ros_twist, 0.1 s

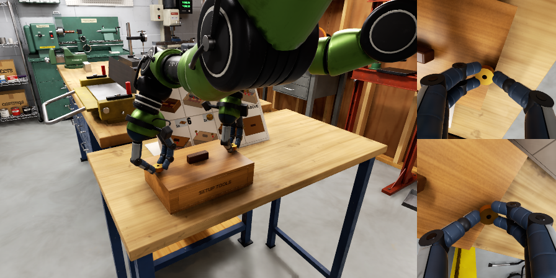R 582 -62 88, 7 -14 -99, 48 -86 16, 14, tips 0 -16 143, 12 15 145, -12 16 145. L 604 163 89, 0 -15 -99, -8 98 -15, 14, tips 0 16 144, 12 -15 146, -12 -15 145. Base. Camera 59 416 427, 73 -55 -41, -60 -80 0

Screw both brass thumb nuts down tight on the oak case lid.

right_twist: {linear: {x: 0.003, y: -0.002, z: 0.000}, angular: {x: -0.01, y: 0.01, z: -2.14}}
right_gripper: {position: 0.000}
right_thumb: {thumb_x: 0.000, thumb_y: 0.000, thumb_z: 0.000}
right_index: {index_x: 0.000, index_y: 0.000, index_z: 0.000}
right_middle: {middle_x: 0.000, middle_y: 0.000, middle_z: 0.000}
left_twist: {linear: {x: 0.002, y: -0.005, z: 0.001}, angular: {x: -0.04, y: -0.04, z: -2.13}}
left_gripper: {position: 0.000}
left_thumb: {thumb_x: 0.000, thumb_y: 0.000, thumb_z: 0.000}
left_index: {index_x: 0.000, index_y: 0.000, index_z: 0.000}
left_middle: {middle_x: 0.000, middle_y: 0.000, middle_z: 0.000}
cmd_vel: {linear: {x: 0.000, y: 0.000}, angular: {z: 0.00}}
